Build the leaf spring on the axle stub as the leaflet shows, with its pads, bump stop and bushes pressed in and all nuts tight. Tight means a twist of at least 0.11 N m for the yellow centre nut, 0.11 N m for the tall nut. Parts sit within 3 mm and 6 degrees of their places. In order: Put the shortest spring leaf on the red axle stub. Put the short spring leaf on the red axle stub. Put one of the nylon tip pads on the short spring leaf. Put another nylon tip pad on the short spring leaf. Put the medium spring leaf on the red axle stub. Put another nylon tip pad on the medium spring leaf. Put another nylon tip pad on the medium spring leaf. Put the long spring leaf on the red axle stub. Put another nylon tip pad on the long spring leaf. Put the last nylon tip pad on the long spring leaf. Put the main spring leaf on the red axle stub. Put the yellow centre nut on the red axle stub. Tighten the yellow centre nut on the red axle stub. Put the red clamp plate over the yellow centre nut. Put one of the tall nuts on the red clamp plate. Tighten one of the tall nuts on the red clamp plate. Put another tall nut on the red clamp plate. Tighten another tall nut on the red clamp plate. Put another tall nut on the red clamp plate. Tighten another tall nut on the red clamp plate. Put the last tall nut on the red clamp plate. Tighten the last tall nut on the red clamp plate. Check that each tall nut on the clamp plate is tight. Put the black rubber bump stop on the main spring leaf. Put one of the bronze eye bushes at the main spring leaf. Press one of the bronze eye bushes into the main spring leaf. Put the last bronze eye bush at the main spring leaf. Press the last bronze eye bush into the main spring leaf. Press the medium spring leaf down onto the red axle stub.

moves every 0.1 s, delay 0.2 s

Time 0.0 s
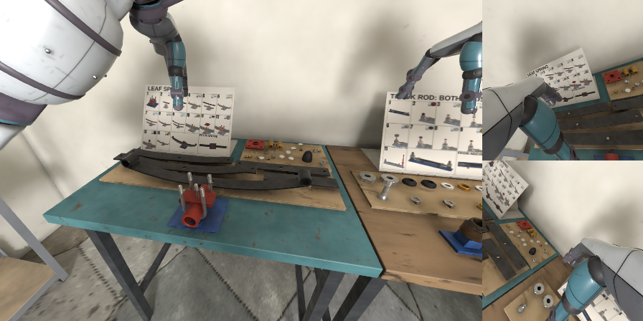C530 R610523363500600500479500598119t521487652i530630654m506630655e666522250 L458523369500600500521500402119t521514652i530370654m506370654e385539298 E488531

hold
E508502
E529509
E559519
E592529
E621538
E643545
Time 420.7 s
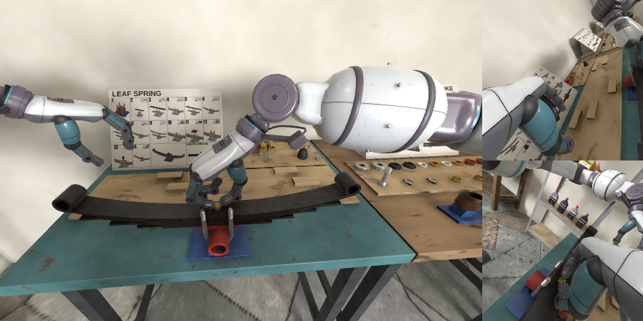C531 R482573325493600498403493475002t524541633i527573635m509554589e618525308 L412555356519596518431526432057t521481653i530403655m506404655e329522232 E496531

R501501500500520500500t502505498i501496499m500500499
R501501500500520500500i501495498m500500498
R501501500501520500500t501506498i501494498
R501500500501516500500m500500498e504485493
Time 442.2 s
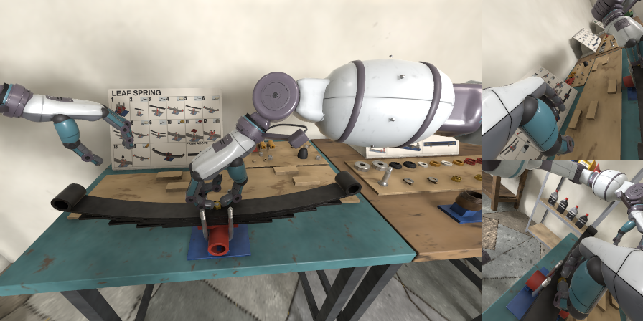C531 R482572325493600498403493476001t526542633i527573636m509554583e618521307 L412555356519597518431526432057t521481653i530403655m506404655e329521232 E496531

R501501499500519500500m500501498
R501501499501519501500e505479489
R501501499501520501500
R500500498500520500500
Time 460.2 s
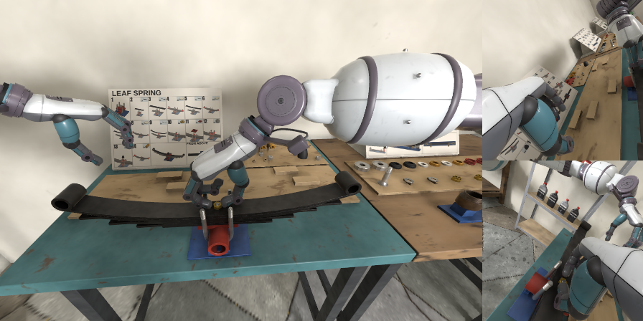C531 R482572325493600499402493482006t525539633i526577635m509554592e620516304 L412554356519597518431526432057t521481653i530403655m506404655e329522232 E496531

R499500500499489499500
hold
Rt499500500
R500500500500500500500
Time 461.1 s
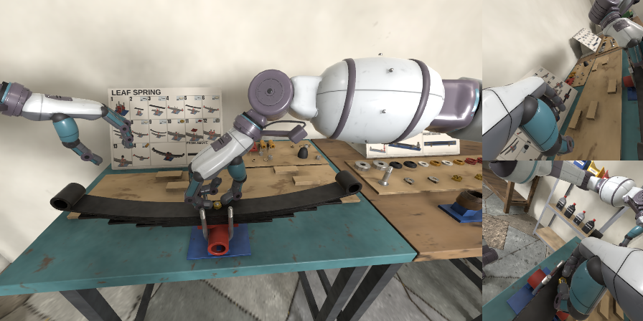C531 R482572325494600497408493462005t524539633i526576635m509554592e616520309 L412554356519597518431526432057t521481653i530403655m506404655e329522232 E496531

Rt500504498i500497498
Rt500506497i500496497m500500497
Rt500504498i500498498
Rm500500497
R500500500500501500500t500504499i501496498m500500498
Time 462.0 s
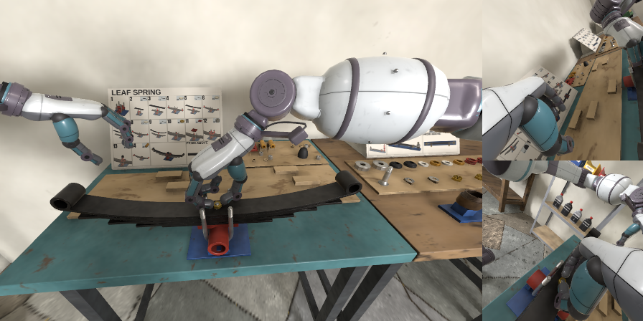C531 R482572325493600497405493469003t524540633i527574635m509554588e616520308 L412554356519597518431526432057t521481653i530403655m506404655e329522232 E496531

R501501499500519500500t501508497i501493497m500500498
R501501499501519500500t502508497i501492497
R501501499500519500500t502509497
R501501499500519500500i502491497m500500499e504477489
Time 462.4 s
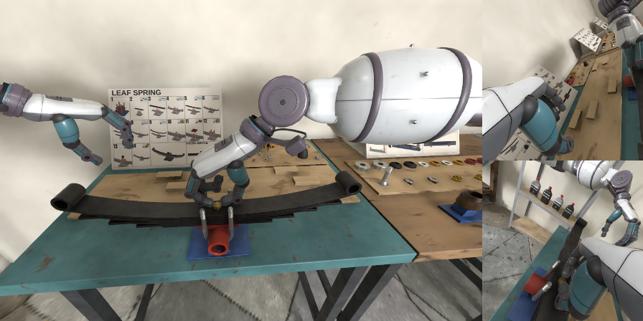C531 R482572325493600499400493496003t523540633i527573635m509554586e621513303 L412554356519596518431526432057t521481653i530403655m506404655e329522232 E496531

R501501499500519500500t503510496i502491496
R501500498501518500500e503485492
R500500498501512501500
Rt504512495i502489495m500500499
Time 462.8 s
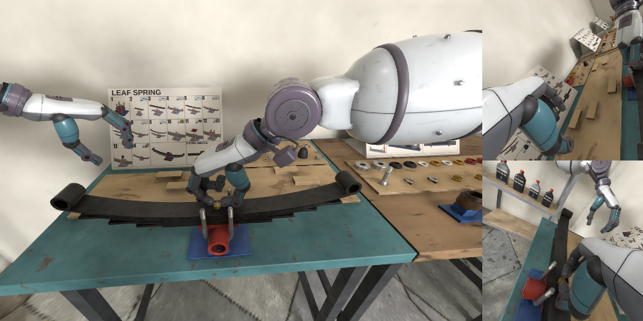C531 R483572325493600501403493524002t522541633i527573635m509554585e622504299 L412554356519596518431526432057t521481653i530403655m506404655e329522232 E496531

hold
Rt504513495i502488494m500500498
Rt503510496i501491495
R500501498t501503499i500497499m500500501
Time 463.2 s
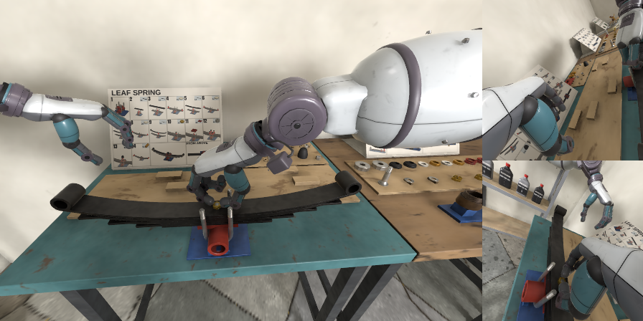C531 R482572325493600502405492531001t523542633i528573636m509554584e623503298 L412554356519597518431526432057t521481653i530403655m506404655e329522232 E496531

Rt500499500i500501500
Ri500501500m500500501
Rt500498500i500502500
Rt500498500
Rt500497500i499503500
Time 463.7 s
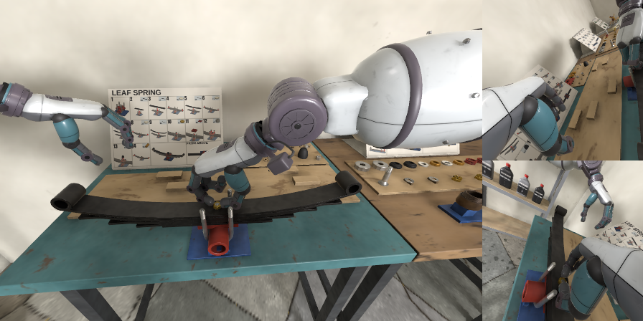C531 R483572325493600502405492530002t523541633i528573636m509554584e623503298 L412554356519597518431526432057t521481653i530403655m506404655e329522232 E496531

Rt500499500
Rt501500500m500500503
Rm500500505
R500500500500499500500m500500507
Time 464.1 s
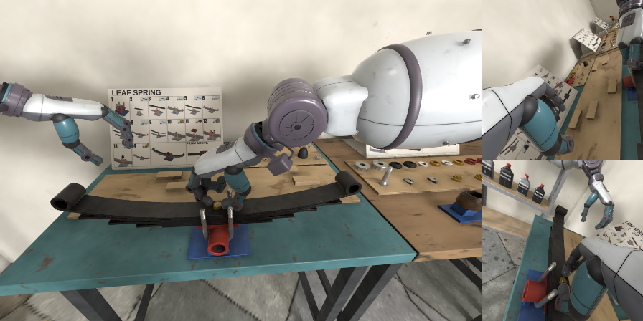C531 R483572325493600502405492530006t522539633i527576636m509554584e623503298 L412554356519597518431526432057t521481653i530403655m506404655e329522232 E496531

R500500501500492499500
R500500501500485499500t501500500m500500503
R499501501500482500500i499500500m500500502
R499501501499481500500
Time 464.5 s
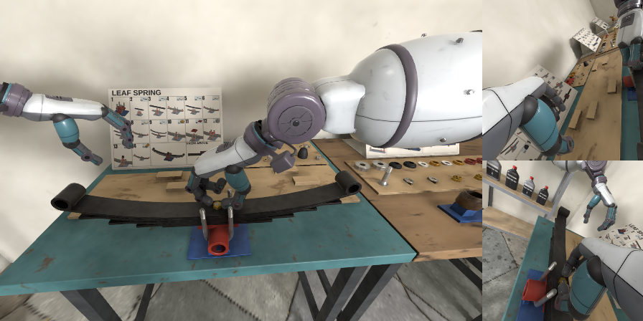C531 R483572325493600502403493523005t523539633i527577636m509554591e623504298 L412554356519596518431526432057t521481653i530403655m506404655e329522232 E496531

R499500500499481500500e495517510
R499500499499481500500
R499500499500481500500
R499501500500481500500
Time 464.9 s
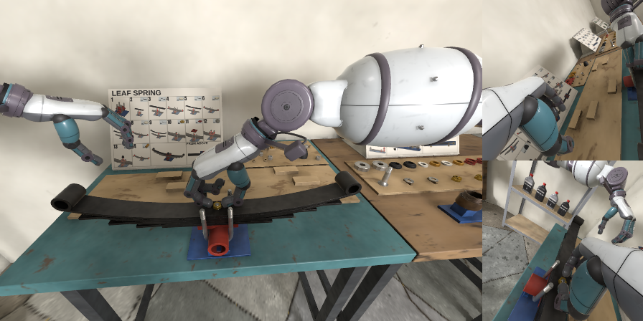C531 R482572325493600500400493496006t524539633i526577636m509554593e622512302 L412555356519597518431526432057t521481653i530403655m506404655e329522232 E496531

R499500501500481500500e488514512
R499501500499482500500
R499500500499489500500
R500501500
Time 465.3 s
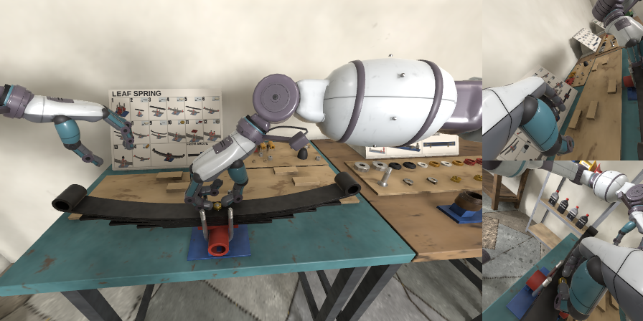C531 R482573325493600498405493468006t524539633i526577636m509554593e618520307 L412555356519597518431526432057t521481653i530403655m506404655e329522232 E496531

hold
R500500500500500499500
hold
hold
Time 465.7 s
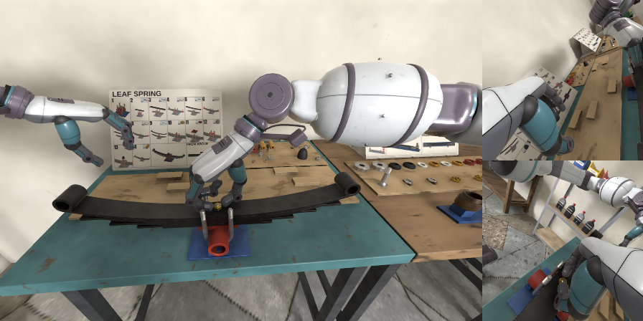C531 R482573325493600497408492462006t524539633i526577636m509554593e616522309 L412555356519597518431526432057t521481653i530403655m506404655e329522232 E496531

Rt500502500i501498500
Rt500501500i501494500
hold
Ri500494500
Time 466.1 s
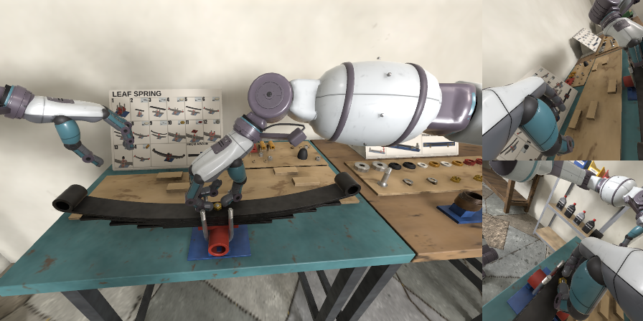C531 R482573325494600497408493462005t525540633i527576636m509554593e616522309 L412555356519597518431526432057t521481653i530403655m506404655e329522232 E496531

Rt500503498i501496497
Rt501511495i502491494m500500497
Rt501517492i503485490m500499496
hold
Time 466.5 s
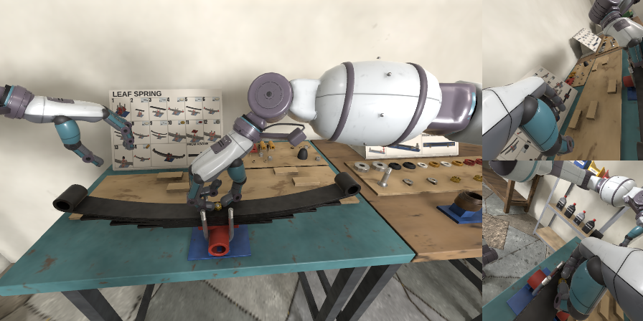C531 R482573325494600497408493462003t525540633i527573636m509554593e616522309 L412555356519596518431526432057t521481653i530403655m506404655e329522232 E496531

Rt500511495i502488493m500500496
Rt500507497i502492495m500500496
R500500500500501500500m500500496
R501500500500508500500m500500496e507493495
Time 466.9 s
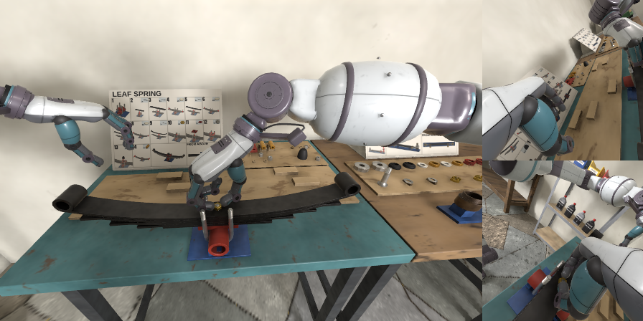C531 R482573325494600497408493462002t525541633i527573636m509554587e616522309 L412555356519597518431526432057t521481653i530403655m506404655e329522232 E496531

R501501500500515500500m500500496
R502501499500518500500
R502501499500519501500t500509496i502490494m500501497e512484487
R501500499500519501500t500510495i502488493
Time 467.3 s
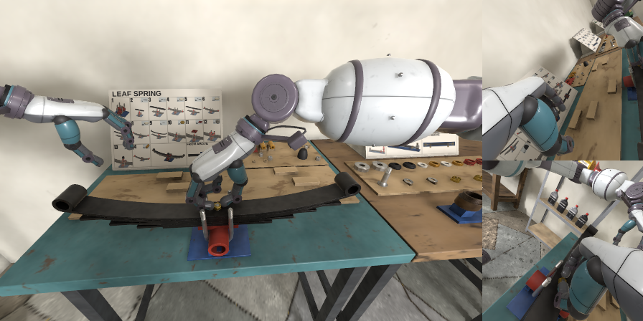C531 R482573325494600498403493476002t525541633i527573636m509554582e618519307 L412555356519596518431526432057t521481653i530403655m506404655e329522232 E496531

R501500499500519500500t500512495i502486493m500501498
R501500499501519500500t501514494i503484491m500501498
R501500499501519500500t501515493i503483490
R500501499500519500500t501516492i503482489
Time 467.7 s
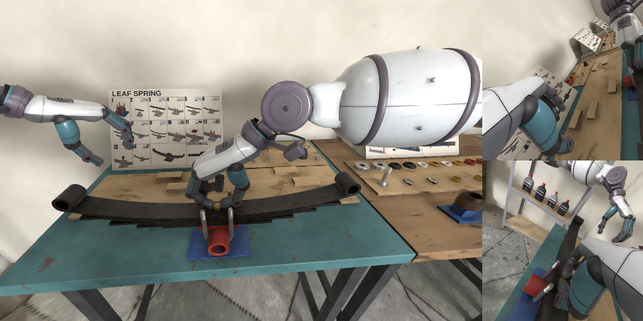C531 R482573325493600499400493503002t525541633i527573636m509555580e622512302 L412555356519596518431526432057t521481653i530403655m506404655e329522232 E496531

R500501499500518500500t501517492i504481489e503493495
R500500498500512501500
R500501499
hold
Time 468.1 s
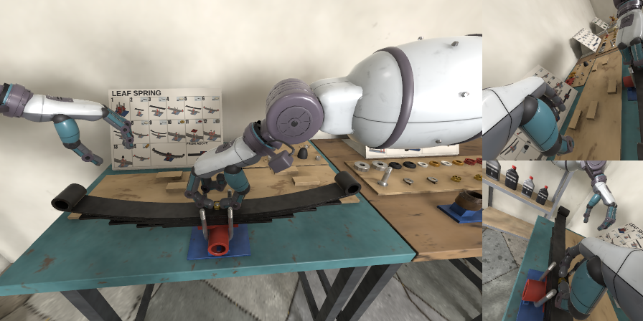C531 R482572325493600501404493529001t523542633i532572635m509556578e623505299 L412554356519596518431526432057t521481653i530403655m506404655e329521232 E496531

Rt505518491
Rt504513494i501486493
Rt502505498i500495498
Rt500499500i500501500
hold
Rt499498500
Ri500502500
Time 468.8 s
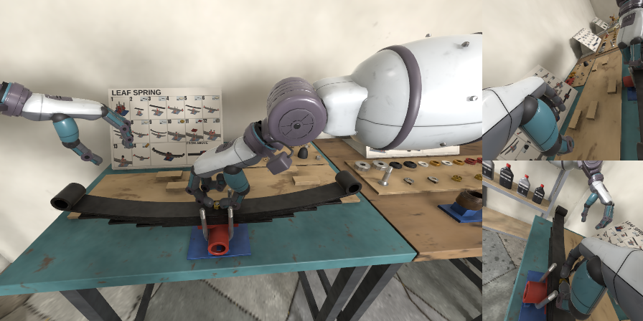C531 R482572324493600501405492531002t522542633i529572636m509556578e623505299 L412554356519596518431526432057t521481653i530403655m506404655e329522232 E496531

Rt500496500i500504500
Rt500497500
Rt501499500i499503500m500499505
Rt502501500i498501499m500500507
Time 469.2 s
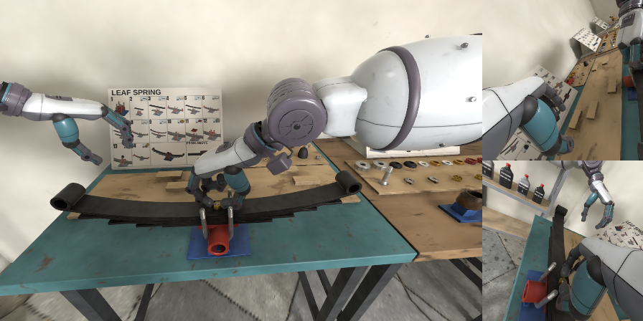C531 R482572325493600502405493531005t521539633i529575636m509556578e623505298 L412554356519597518431526432057t521481653i530403655m506404655e329522232 E496531

R500500500500499500500m500500507
R500500500500492499500m500500508
R499500501500485499500t501501500i499500500m500500507
R499500501500481500500m500499506
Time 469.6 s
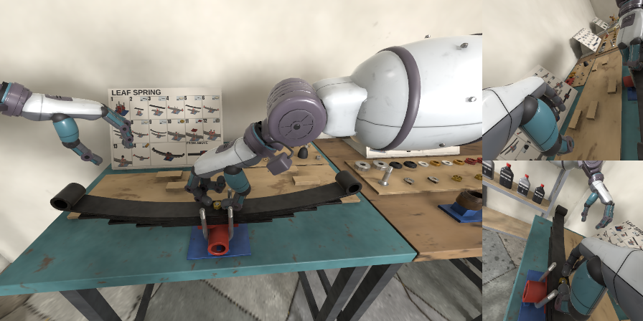C531 R482572325493600502405493530007t523539633i527577635m509555585e623505298 L412554356519597518431526432057t521481653i530403655m506404655e329522232 E496531

R500500501500481500500
R500500500500481500500e495516509
R499500500499481500500
R499500500499481500500
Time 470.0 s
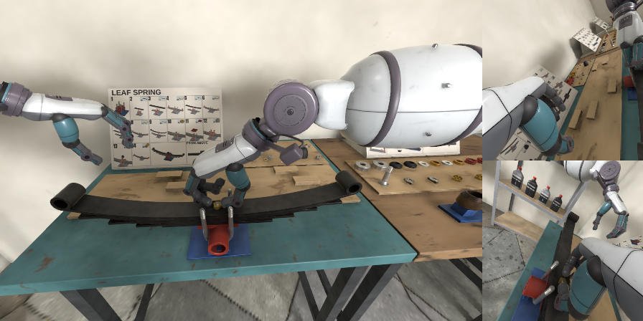C531 R482572325493600501400493506006t524539633i526577635m509554592e623512301 L412554356519597518431526432057t521481653i530403655m506404655e329522232 E496531

R499502500499481500500
R499500501500481500500e488511511
R499500500500483500500
R499500499500489500500
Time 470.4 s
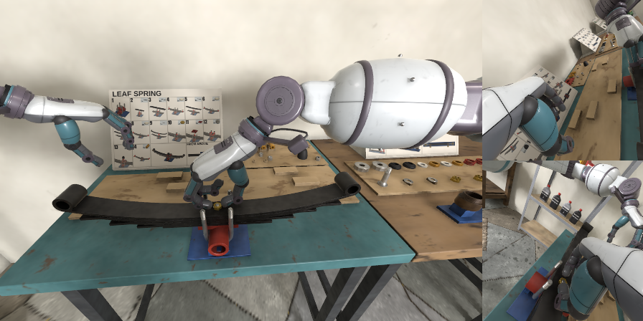C531 R482573325493600498403493478005t524539633i526577635m509554593e619520306 L412555356519597518431526432057t521481653i530403655m506404655e329522232 E496531

R500500500
hold
hold
Ri500498500
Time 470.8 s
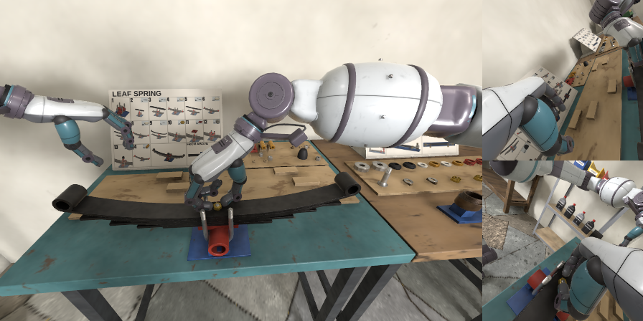C531 R482573325493600497408492462006t524539633i526577635m509554593e616523309 L412555356519597518431526432057t521481653i530403655m506404655e329522232 E496531

Ri501495500
hold
Ri501495500
Ri500499500
Rt500505498i500495497m500500499
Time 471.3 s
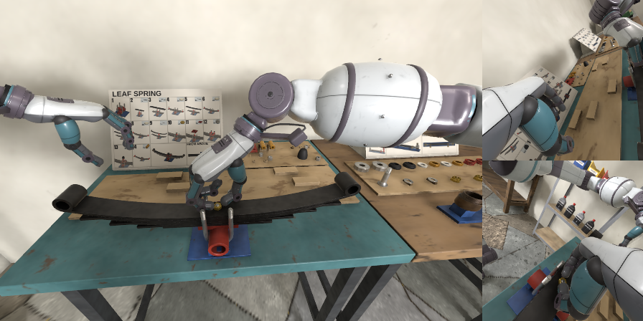C531 R482573325493600497408493462004t524539633i527574636m509554593e616523309 L412555356519597518431526432057t521481653i530403655m506404655e329522232 E496531

Rt501512495i502489494m500500496
Rt502518491i503484490
Rt502514494i503487493m500500496
Rt501511495i502489494m500500496
R500501500500501500500t501507497i502492496m500500496
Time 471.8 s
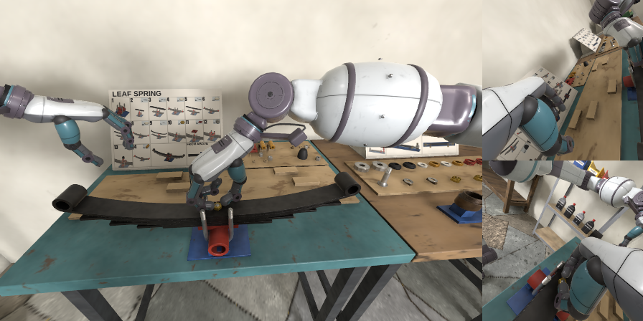C531 R482573325493600497408493462003t524540633i527573636m509554589e616523309 L412555356519597518431526432057t521481653i530403655m506404655e329522232 E496531

R501501500500507499500t500508496i501491495m500500496
R501501500500515499500m500500496
R501501500500519500500t501510495i502490494m500500496e513486488
R501501500500519501500t501512495i502488494m500500496
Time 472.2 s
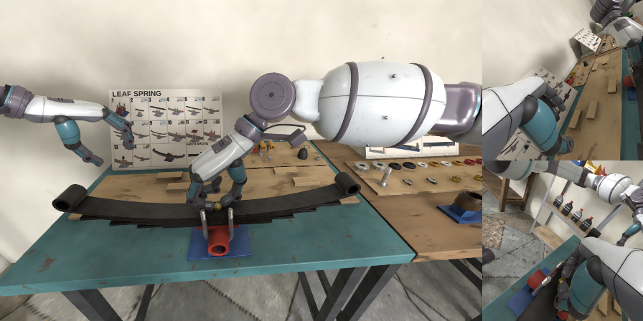C531 R482573325494600498405493469003t524540633i527573636m509554584e617522308 L412555356519596518431526432057t521481653i530403655m506404655e329522232 E496531

R501501500500519501500t502514494i503487493m500501497
R501501499500519500500t502515493i503485491e510481488
R501501499500519500500t502517492i504483490m500502499
R501501499500519500500i503483490m500501499
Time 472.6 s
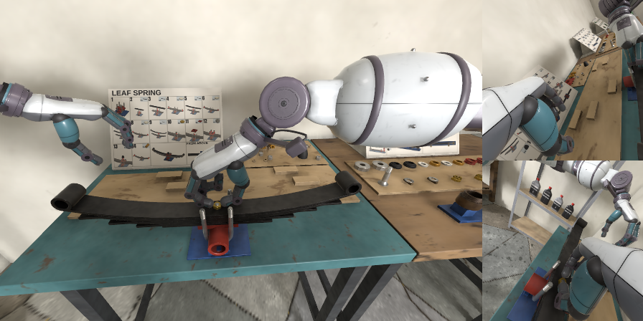C531 R482572325493600500400493500003t524540633i527574636m509555579e622513302 L412554356519596518431526432057t521481653i530403655m506404655e329522232 E496531

R501501498500519500500e503478490
R501500498501518500500
R501500499501512500500
hold
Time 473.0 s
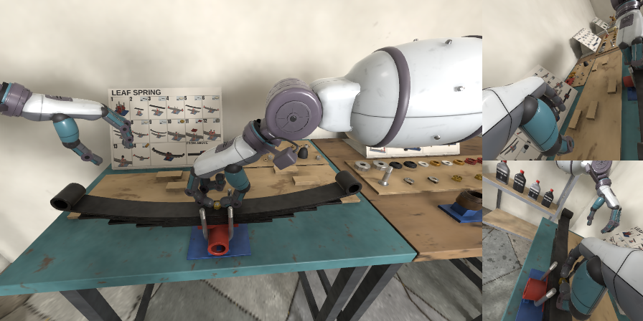C531 R482572325493600501403493524002t521541633i528573635m509556579e623506299 L412554356519596518431526432057t521481653i530403655m506404655e329522232 E496531

hold
hold
Rt504512494i502488493
Rt502504498i501496498
Rt500499500i500501500
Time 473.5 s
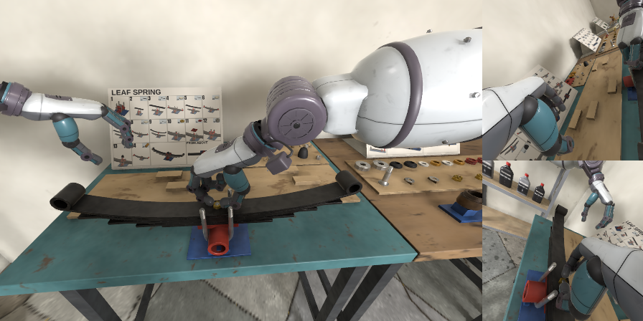C531 R482572324493600502405493531002t522541633i527573636m509556579e623503298 L412554356519597518431526432057t521481653i530403655m506404655e329522232 E496531

hold
Rt500498500i500501500
Ri500501500
Rt500497500i500503500
Rt500499500
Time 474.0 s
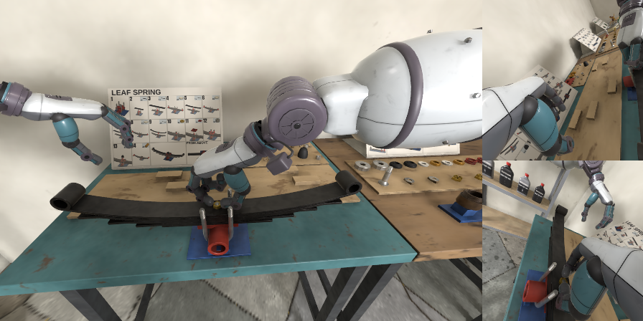C531 R483572324493600502405493530005t522540633i527574635m509556579e623503298 L412554356519597518431526432057t521481653i530403655m506404655e329522232 E496531

R500500500500499500500m500500501
R500500500500492500500t501501500i499501500m500499507
R500500501500485500500m500498509
R500501501499482500500t502501500m500498509e500516507
R499501501499481500500m500500507
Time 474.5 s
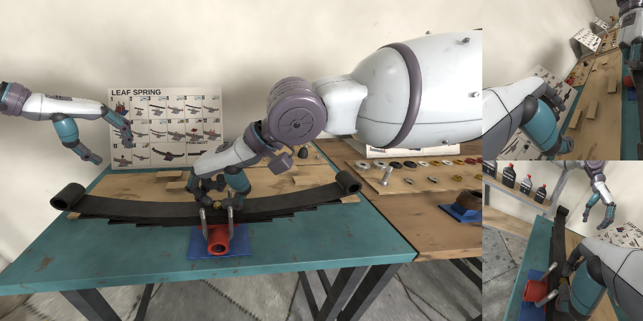C531 R483572324493600502404493526007t522539633i527577636m509555580e623504298 L412554356519596518431526432057t521481653i530403655m506404655e329522232 E496531

R499500500500481500500m500501505
R499500500500481500500e492518511
R499500501499481500500
R499501501499481500500m500500501
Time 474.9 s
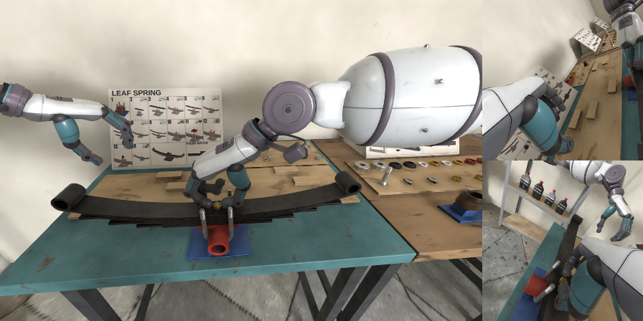C531 R482572324493600500400493499005t524540633i526577636m509554591e622512302 L412554356519597518431526432057t521481653i530403655m506404655e329522232 E496531

R499501501499481500500e488513512
R499500500500482500500
R499499500500489500500
hold
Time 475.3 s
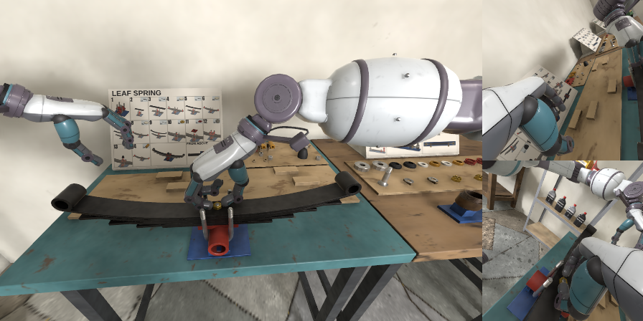C531 R482573325493600498404493472005t524540633i526577636m509555593e618520307 L412555356519597518431526432057t521481653i530403655m506404655e329522232 E496531

hold
hold
Rt500501501i500498500
Rt500504500i501495500
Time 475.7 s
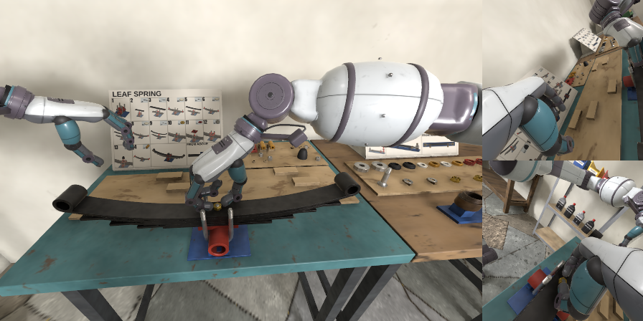C531 R482573325493600497408493462005t524540633i526577636m509555593e616522309 L412555357519597518431526432057t521481653i530403655m506404655e329522232 E496531

Ri501495500
Rt500499500i501495500
Rt500502499i500497498
Rt501509495i502490494m500500497
Rt502516492i503485491m500499496
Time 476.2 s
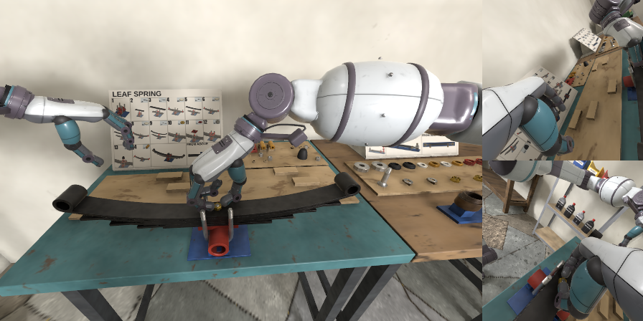C531 R482573325493600497408493463003t524541633i527574636m509555593e616522309 L412555357519597518431526432057t521481653i530403655m506404655e329522232 E496531

Rt502516492
Rt501513494i502487492m500500496
Rt500514493i502485491m500500496
Rt500516492i503484490m500500496
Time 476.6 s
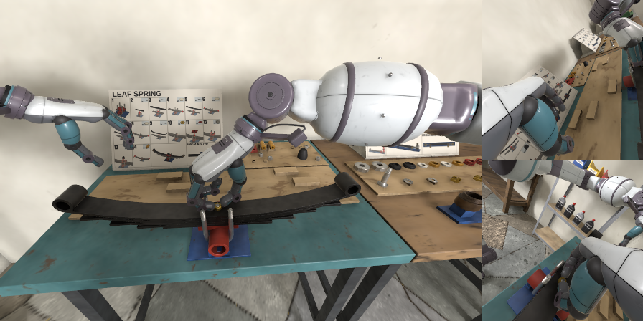C531 R482573325493600497408493463001t526542633i527574636m509554589e616522309 L412555356519597518431526432057t521481653i530403655m506404655e329522232 E496531

R501500499500507500500t500514493i503485491m500500496
R501500499500515500500t500516492i503484490m500500496
R501501499500519500500i504483490m500500496e512485488
R501501499500519500500m500500497
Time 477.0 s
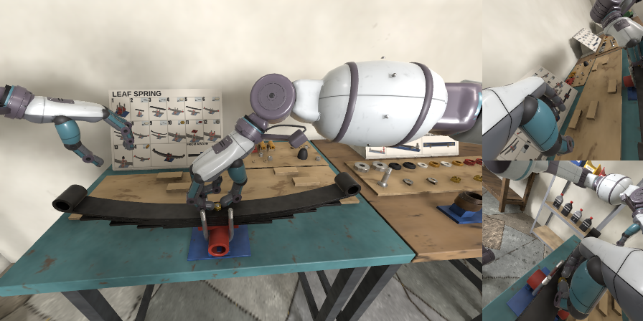C531 R482573325493600498405493469001t525542633i527574636m509554584e617521308 L412555356519597518431526432057t521481653i530403655m506404655e329522232 E496531

R501501498500519500500m500501497
R501501499500519500500t502516492
R501502499501519500500e506478489
R500502499501519500500
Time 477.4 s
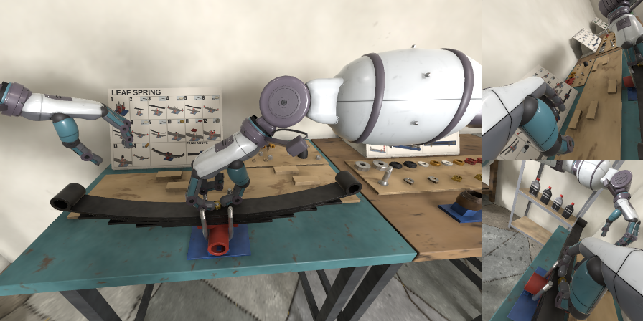C531 R482572325493600499400493497000t523542633i536571635m509555579e621513303 L412554356519596518431526432057t521481653i530403655m506404655e329522232 E496531

R500502499500519500500t505516492i494486491m500501500e503486493
R500502499500518501500e503498496
R500501500501511501500
hold
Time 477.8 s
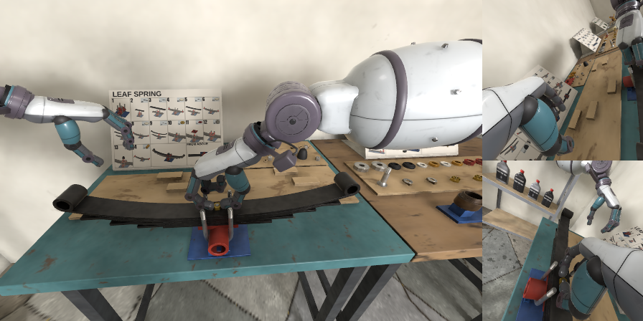C531 R482573325493600501403493524001t523542633i530573636m509556579e623507300 L412555356519597518431526432057t521481653i530403655m506404655e329522233 E496531

R500502502500501500500
hold
hold
Rt503513494i502488493
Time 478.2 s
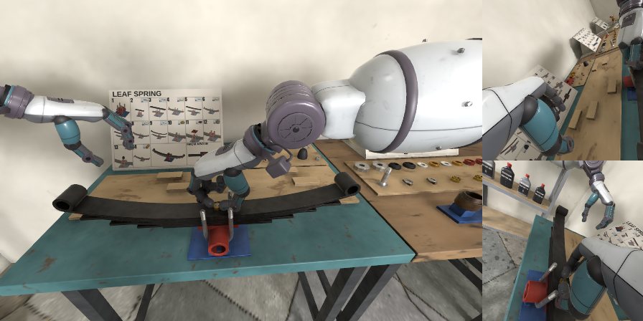C531 R482573325493600502405493530002t524541633i527573636m509556579e623506299 L412555356519596518431526432057t521481653i530403655m506404655e329522232 E496531

Rt501505498i501496498
Rt500499500i500501500
hold
Rt500498500
Ri500502500
R501500500t500497500i500503500
hold
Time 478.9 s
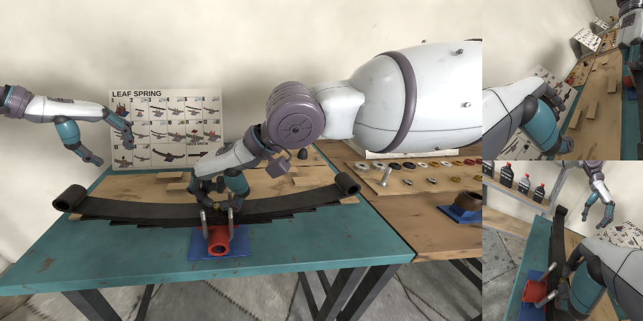C531 R482573325493600502405493530004t524540633i527574636m509556579e623507299 L412555356519597518431526432057t521481653i530403655m506404655e329522232 E496531

R500500500500499500500t500499500i499502500m500499505
R499500500500492500500t500501500m500500507
R499500500500485500500m500500507
R499500501500482500500m500500507
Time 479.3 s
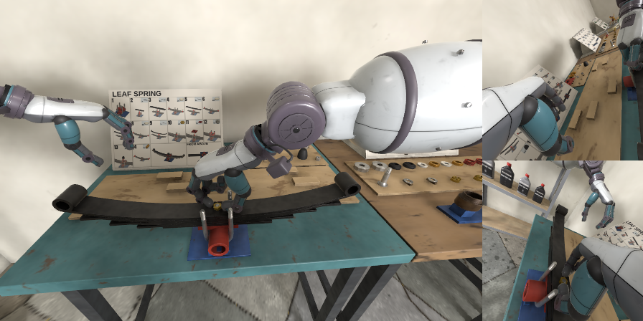C531 R483573325493600502405493530008t524538633i527577636m509556580e623507299 L412555356519596518431526432057t521481653i530403655m506404655e329522232 E496531

R500500501500481500500m500499506
R499500500499481500500m500499506
R499500500499481500500e492515510
R499500501499481500500
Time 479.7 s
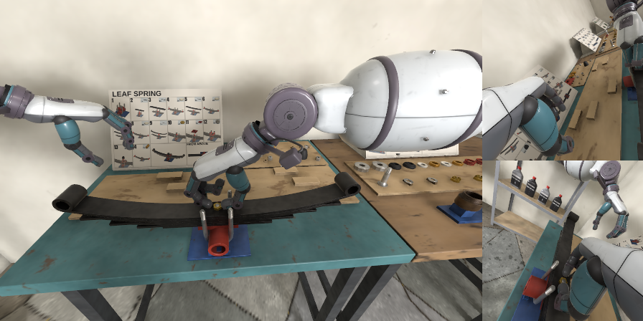C531 R482573325493600501400493506006t524539633i526577636m509555589e623513302 L412555356519597518431526432057t521481653i530403655m506404655e329522232 E496531

R499500501500481500500
R499501500500481500500
R499501499500482499500e488510511
R499501500499489499500
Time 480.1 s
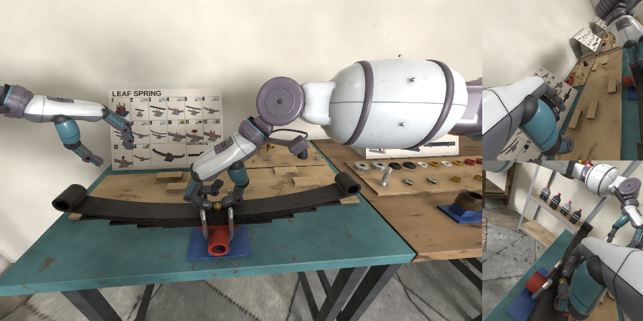C531 R482573325493600499403492478006t524539633i526577636m509554593e619520306 L412555356519597518431526432057t521481653i530403655m506404655e329522232 E496531

hold
R500499500
R501500499500500500500
R500500500i500498499
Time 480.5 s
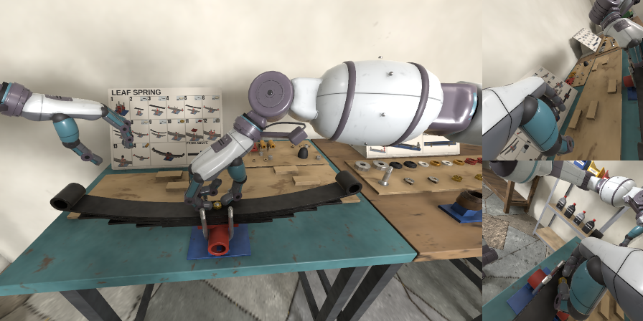C531 R482572324493600497408493462006t524539633i526577636m509554593e616522309 L412554356519597518431526432057t521481653i530403655m506404655e329522232 E496531

Ri501494499
Ri501495500
Ri500495500
Rt500503499i500498499
